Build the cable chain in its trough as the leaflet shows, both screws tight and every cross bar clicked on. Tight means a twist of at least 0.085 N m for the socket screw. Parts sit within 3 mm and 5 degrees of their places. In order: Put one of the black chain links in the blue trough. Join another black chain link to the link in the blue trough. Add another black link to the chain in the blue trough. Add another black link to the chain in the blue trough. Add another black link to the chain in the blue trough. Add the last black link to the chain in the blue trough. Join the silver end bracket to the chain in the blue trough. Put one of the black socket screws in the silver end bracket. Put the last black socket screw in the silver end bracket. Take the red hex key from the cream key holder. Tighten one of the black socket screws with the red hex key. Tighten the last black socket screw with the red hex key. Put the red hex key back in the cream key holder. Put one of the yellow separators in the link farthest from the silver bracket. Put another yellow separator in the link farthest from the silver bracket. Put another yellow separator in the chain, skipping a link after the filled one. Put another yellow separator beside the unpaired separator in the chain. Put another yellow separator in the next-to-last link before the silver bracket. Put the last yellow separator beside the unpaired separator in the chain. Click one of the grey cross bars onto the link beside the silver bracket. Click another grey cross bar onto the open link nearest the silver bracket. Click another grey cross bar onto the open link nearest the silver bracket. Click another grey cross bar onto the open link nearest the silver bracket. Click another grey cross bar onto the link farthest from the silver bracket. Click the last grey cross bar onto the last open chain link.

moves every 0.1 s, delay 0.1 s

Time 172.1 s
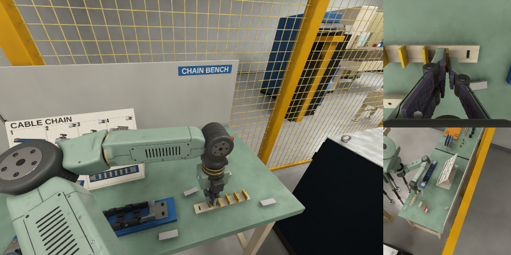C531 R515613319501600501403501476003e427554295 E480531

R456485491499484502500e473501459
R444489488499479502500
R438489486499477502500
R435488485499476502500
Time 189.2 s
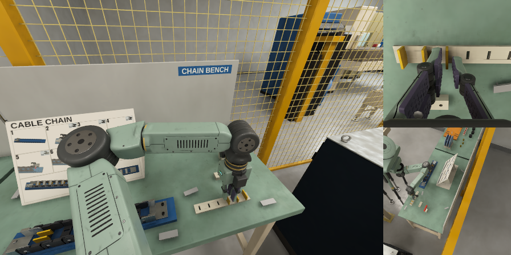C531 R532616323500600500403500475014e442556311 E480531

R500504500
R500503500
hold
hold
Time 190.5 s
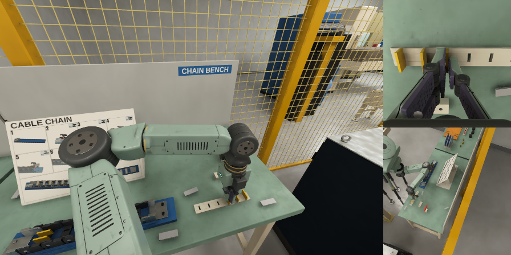C531 R532617323500600500403500475003e442557311 E480531

R491470498500496501500
R476478494500490501500
R459485492499484501500
R447489489498480502500e460499458
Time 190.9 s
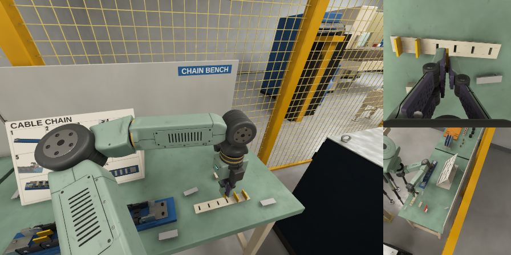C531 R522606321500600501407500462003e435551302 E480531

R440489487498476502500e457502449
R439489486499475502500e460503444
R438489486498475502500e465503440
R439489487497476502500e472504440
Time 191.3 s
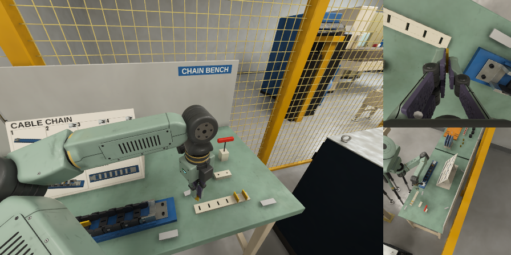C531 R500602316498600499424498435003e420553284 E480531

R438491487498475502500e477507439
R438495486498475502500e482510440
R437498486498475502500e489504437
R438501487497475502500e498492435
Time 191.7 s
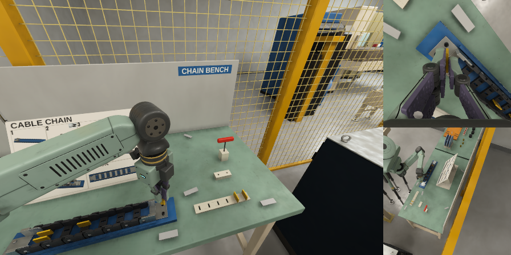C531 R473598310498600495453495412003e410556257 E480531

R438503487497475502500e502494441
R438504487498475502500e502504450
R437506487498475501500e505503456
R437507487498476501500e511491459
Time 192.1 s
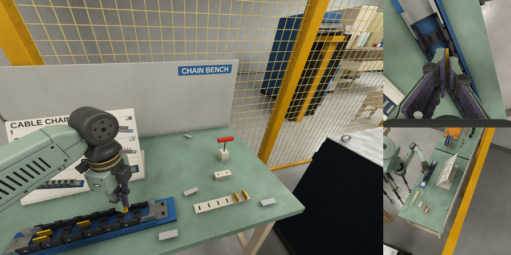C531 R447599304500600491488491401003e409556231 E480531

R440507487498477501500e511490467
R447508488498479501500
R460514491499484501500
R478521495499491501500
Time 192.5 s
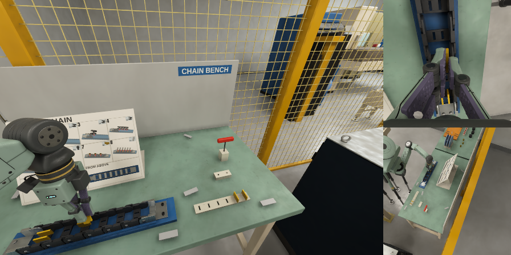C531 R423603299503599488520488403003e413555217 E480531

R492523499
R498518500
R500510500
R500504500
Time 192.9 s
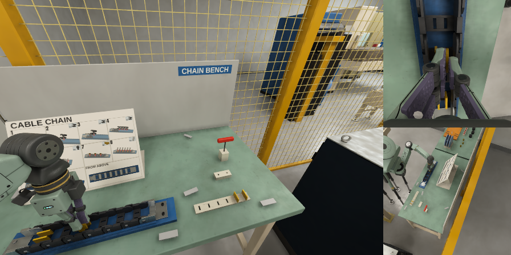C531 R419611298503599488525487404003e412558215 E480531

hold
hold
R500502501
R500503501
R499503500
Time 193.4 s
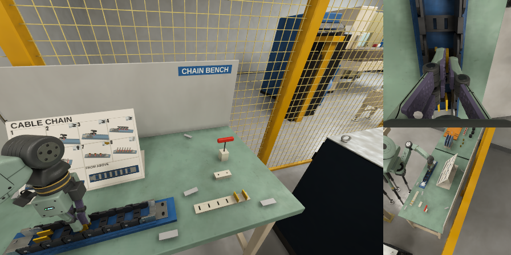C531 R419612298503599488525488404003e412559215 E480531

R499502500
hold
R500502501
R500502502502499500500
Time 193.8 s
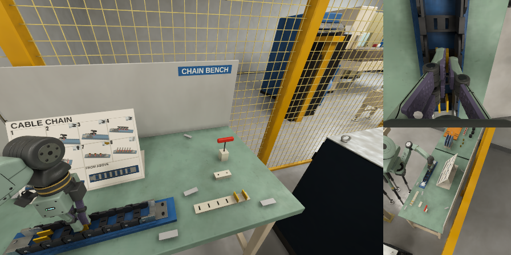C531 R419613298503599488525488404003e412559215 E480531

R500502501503499501500
R500501498505500501500
R500501498506500502500
R500501498504500501500
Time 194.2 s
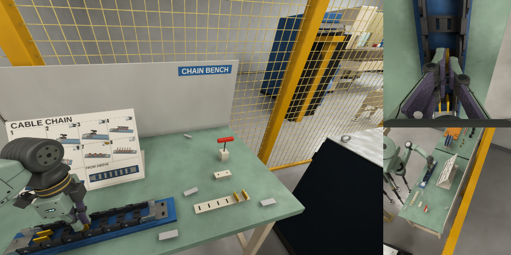C531 R419613298502600492526492404003e412560213 E480531

hold
hold
R500500500500500500510
R500500500500500500503
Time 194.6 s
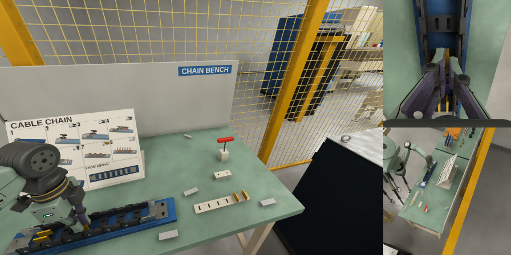C531 R419613298501600496526496403003e413561210 E480531

hold
hold
hold
hold
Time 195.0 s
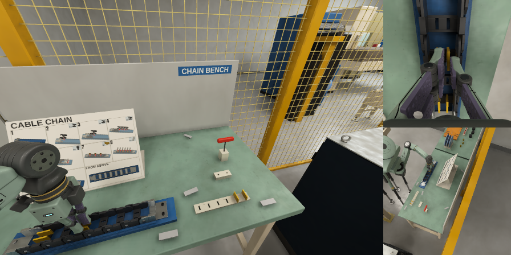C531 R419613298501600496526496403008e413561210 E480531

R500499500
R500492500
R502485501500501500500
R516485503500506500500
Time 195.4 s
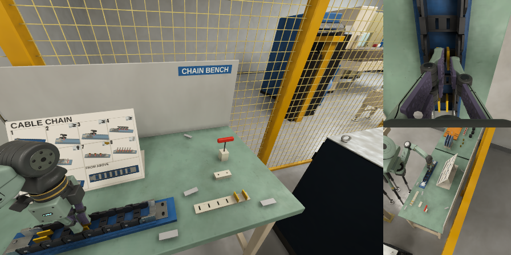C531 R419611298501600496526496403008e413559210 E480531

R532488507500512500500
R546492511500517500500e495495520
R555495513500520500505e492497527
R560498513501522500500
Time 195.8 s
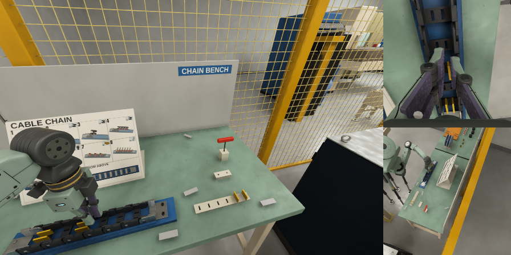C531 R431606301500600496510496401008e413557215 E480531

R561499514501523499500
R562500514500523499500
R560500514500523499500
R561501514501523499500
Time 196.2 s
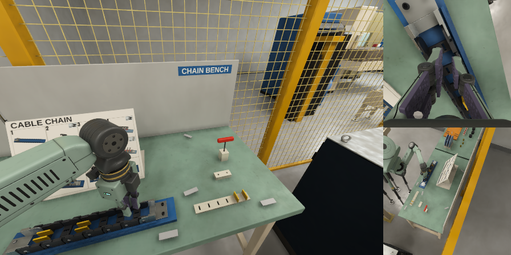C531 R461605307498600497472497404013e410551238 E480531

R560502513501522498500e504499562
R561502513501523498500e508503569
R560503514501523499500e513512576
R561504514501523499500e522510577
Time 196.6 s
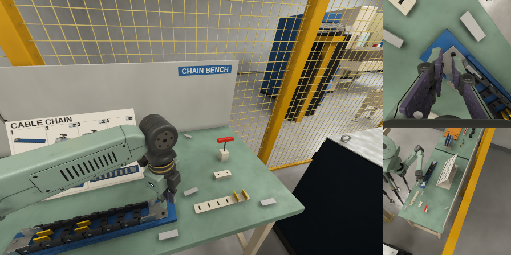C531 R483606312498600498445498416013e412550259 E480531

R560504514500522498500e530502568
R560504514500522498500e538495561
R560505513501522499500e542500558
R558506513501522499500e544516559
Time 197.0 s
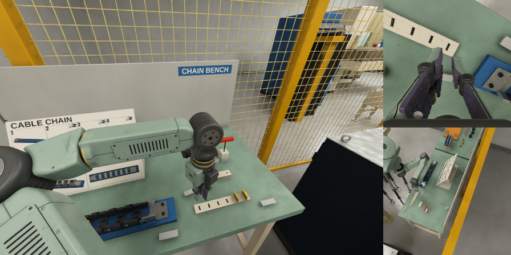C531 R510608318499600499420498440013e425551290 E480531

R557507514501521498500e546518553
R549509512501518498500e541512539
R539509509501514499500
R525510506500509499500
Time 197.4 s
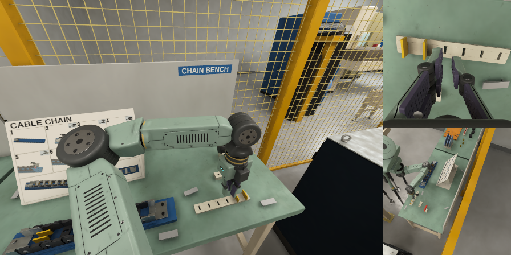C531 R533611323499600500406499467013e444556312 E480531

R512510504500505499500
R503506502
hold
R500500500
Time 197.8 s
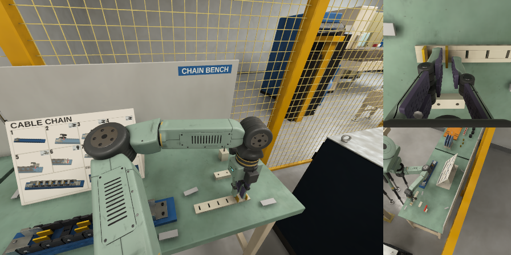C531 R541614325500600499403499476013e451558317 E480531

hold
hold
R500502500
R500505500500499500500
R500507500
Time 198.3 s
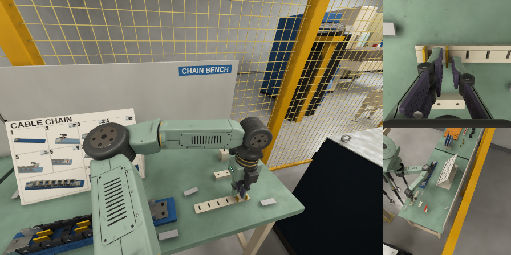C531 R541615325500600500403500475013e451558317 E480531

R500507500
R500505500
R500503500
hold
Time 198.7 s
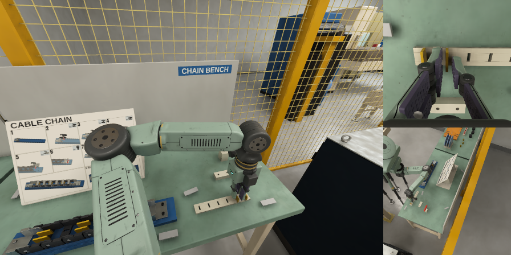C531 R541617325500600500403500475013e451559317 E480531

hold
hold
R500500500500500500487
hold
hold
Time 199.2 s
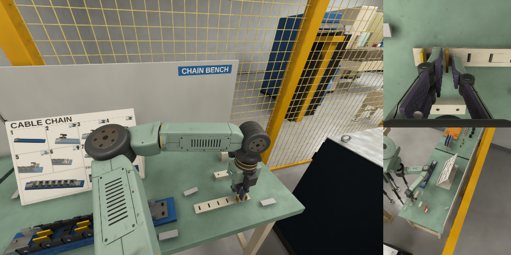C531 R541618325500600500403500475012e451559317 E480531

hold
hold
hold
R500491500
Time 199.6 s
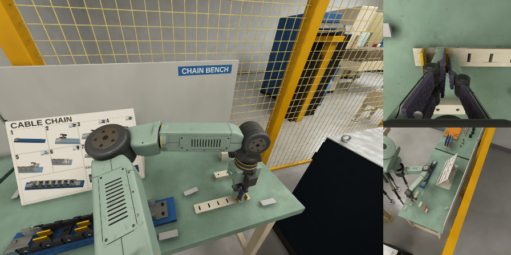C531 R541618325500600500403500475003e451559317 E480531

R500475500
R492470498500504500500
R477476496500511501500
R460485493500518502500e469508482
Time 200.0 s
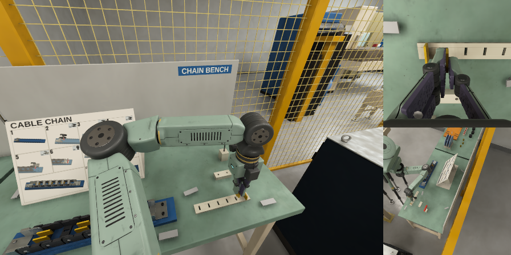C531 R538608325500600500402500479003e447555314 E480531

R448488490499524502500e459515475
R442488489499527503500e454504462
R439487489500527503500e455495451
R439487488500527503500e458494445
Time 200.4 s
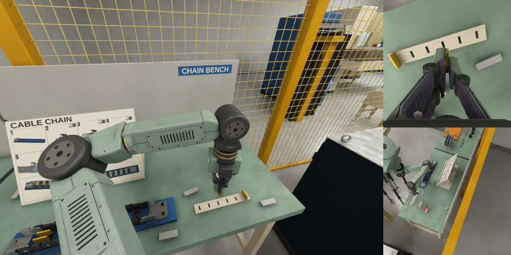C531 R519603321498600500401498510003e433559303 E480531

R440490488500528503500e461496440
R438494488501529503500e465495431
R439498488501528503500e470499428
R438501488501528503500e477502424
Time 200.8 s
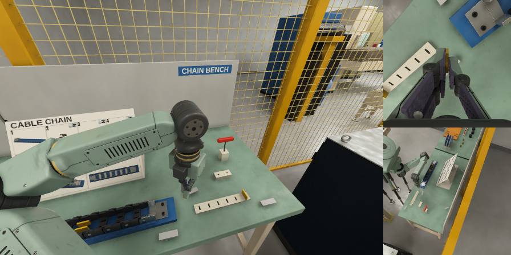C531 R492599316496600504413494549003e415557276 E480531

R438504488501529502500e485501419
R438506489501529502500e491505421
R440506489502528502500e497511430
R443507489502526502500e502512438
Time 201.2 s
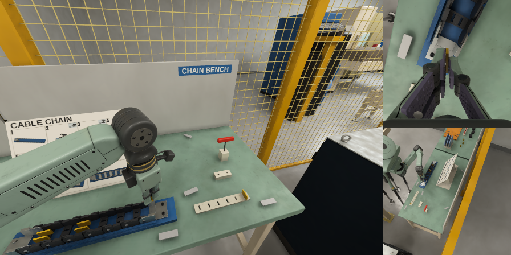C531 R466600311495600508442491581003e407559243 E480531

R449509490501523502500e503516452
R463514493501517501500e505511466
R481522497501509501500e505504478
R494522500
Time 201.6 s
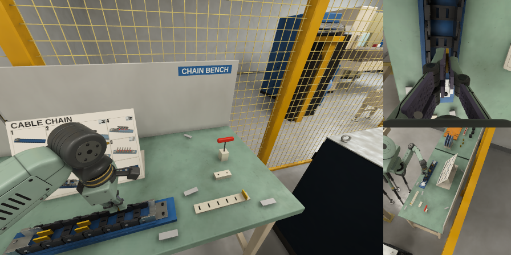C531 R443606306498599511473488596003e409566218 E480531

R499518500500501501500
R500510500
hold
hold
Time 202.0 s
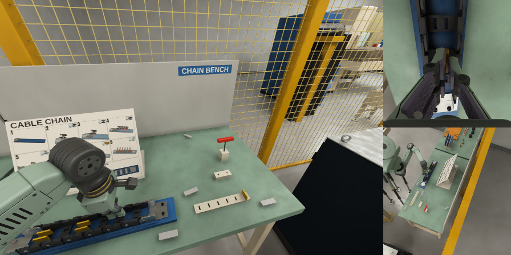C531 R443612306497599512475488596003e409568218 E480531

hold
R500502500
R500503500
R500503500
hold
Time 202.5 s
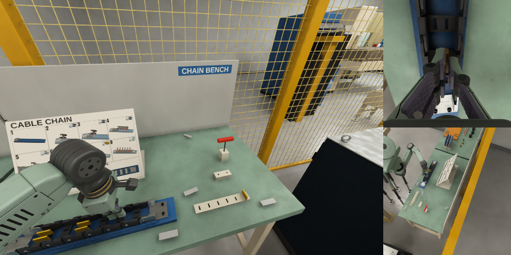C531 R443612306497599512475488596003e409568218 E480531

R500501499
hold
R501502499498500499500
R500502499497500499500
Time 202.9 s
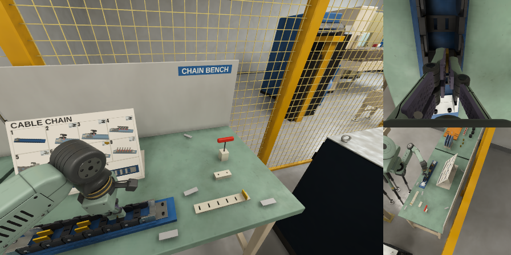C531 R443613306497599512475488596003e409568218 E480531

R500502501495500499500
R500502502494500499500
R500502502496500499500
hold
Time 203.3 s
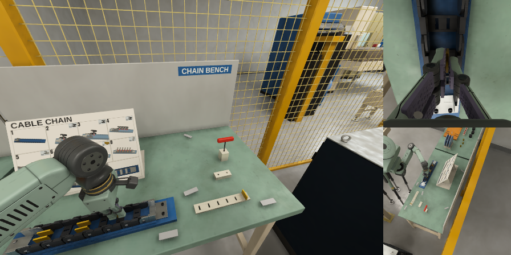C531 R443613306498600505474494597003e408566221 E480531

hold
R500501500
R500499500
R500499500502500500500
R500499500503500501500
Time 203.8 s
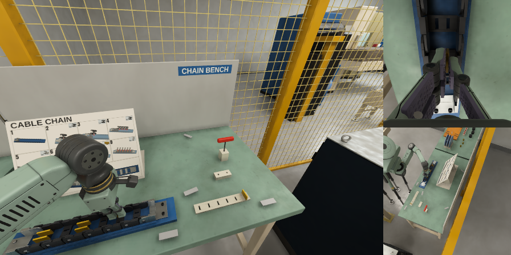C531 R443613306499600505475495597003e408566221 E480531

R500500499503500501500
R500501500
R500502500
hold
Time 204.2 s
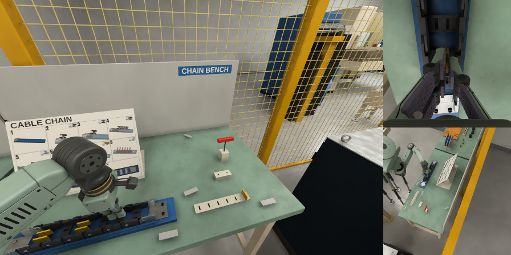C531 R443613306498600508475491596003e408567219 E480531

R501502499
hold
R501502499498500499500
R500502499496500499500
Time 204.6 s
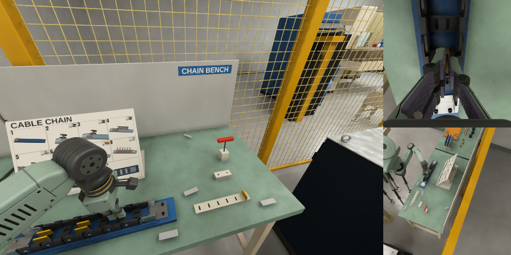C531 R443613306497600509475491596003e408567219 E480531

R500502501494500498500
R500502502494500498500
R500501502496500499500
R500500500
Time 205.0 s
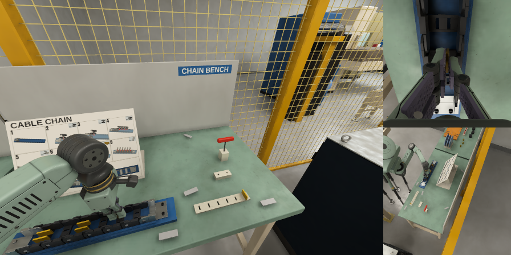C531 R443613306500600502474498597003e408566223 E480531

hold
hold
R500500500500500500510
R500500500500500500503
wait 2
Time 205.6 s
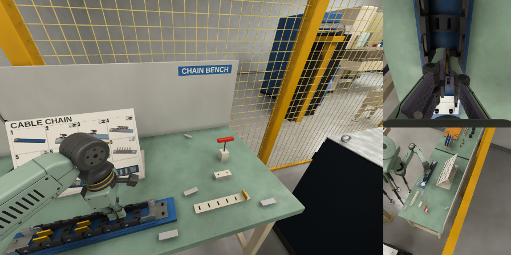C531 R443613306500600500474500597003e408565224 E480531

hold
hold
hold
R500492500
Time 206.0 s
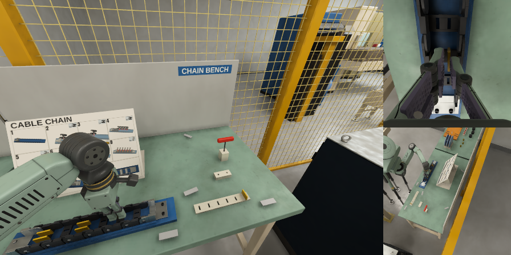C531 R443613306500600500474500597008e408565224 E480531

R502484501500499500500
R515483503500494500500
R531488506500487500500
R546493509500481500500
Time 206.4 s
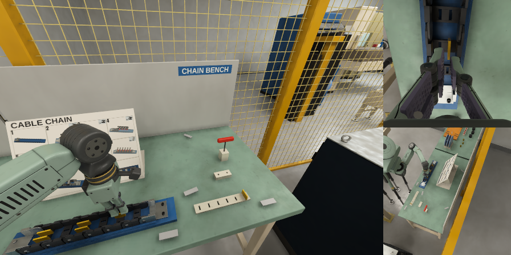C531 R447607307500600501468500595008e408562226 E480531

R554496511500477500505e506471538
R559497511500475500500e504483550
R560499511500475499500e503495558
R560501511500475499500e506501565
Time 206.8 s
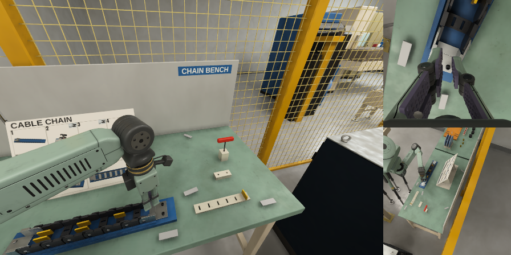C531 R474605313499600500434499575013e411550249 E480531

R559501512500475499500e511502567
R561502512500475499500e518504571
R561502512500474499500e525508573
R560503511501474499500e532503566
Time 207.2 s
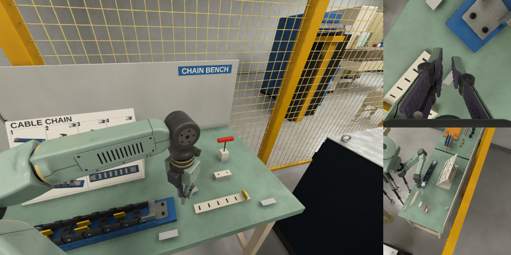C531 R500606318499600500411499545013e419551280 E480531

R559504512501475499500e538502561
R560505512500475499500e544505559
R559506512500475499500e546507553
R560507511501475499500e550505547
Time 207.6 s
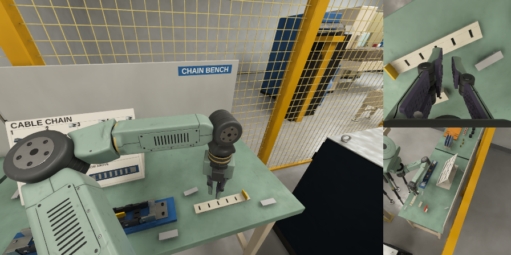C531 R526608323499600499400499509013e438552305 E480531

R555507511501477499500e549507539
R547508509500480499500e543512532
R538510508500484499500e535509523
R524511505501490499500
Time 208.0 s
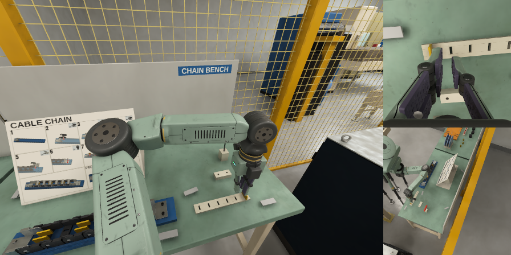C531 R544611326499600499402499482013e453555317 E480531

R511510502501495499500
R503506501
hold
hold
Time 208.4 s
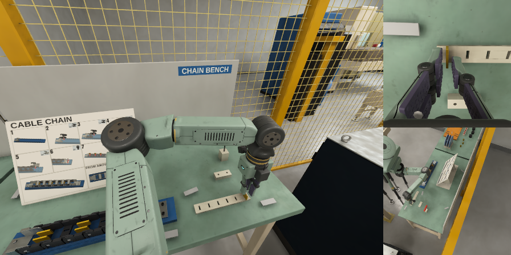C531 R549614327500600500403500475013e459556320 E480531

hold
R499503501
R499505501
R500506500
R500507500
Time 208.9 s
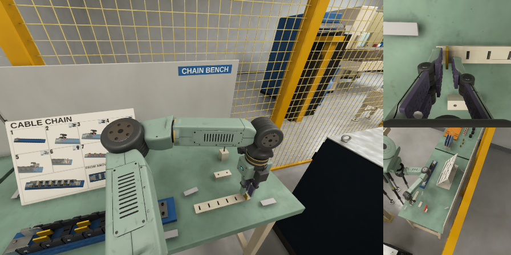C531 R549616327500600500403500475013e459557320 E480531

R500505500
R500503501
hold
hold
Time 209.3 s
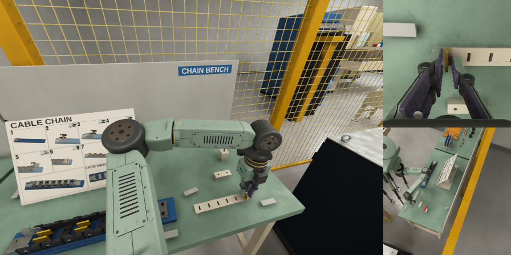C531 R549618327500600500403500475013e459557321 E480531

hold
R500500500500500500487
hold
hold
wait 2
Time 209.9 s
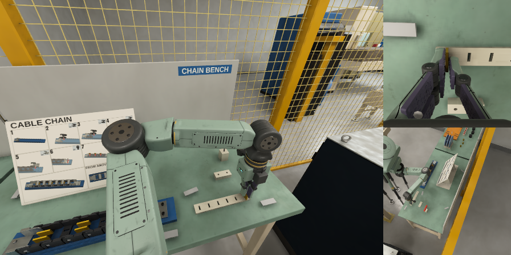C531 R549618327500600500403500475004e458557321 E480531

hold
R500491500
R500475500
R491469498500496500500
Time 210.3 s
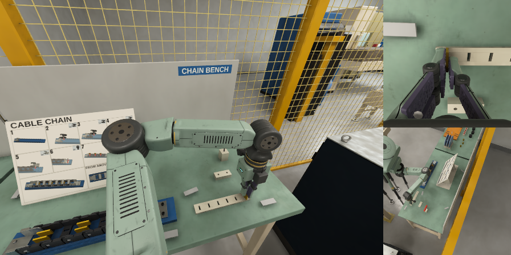C531 R549616327500600500403500475003e459557320 E480531

R474477493500489501500
R457483490499482502500
R445485488498477502500e454492466
R438485487498474502500e449495458
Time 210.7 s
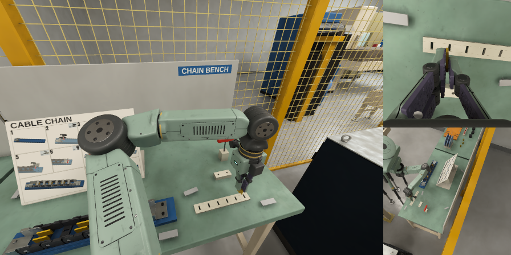C531 R539605325500600500408500461003e450550313 E480531

R436486486498473502500e450497452
R436487486497473503500e455497448
R435489486497472503500e457499442
R435493486497472502500e462504440
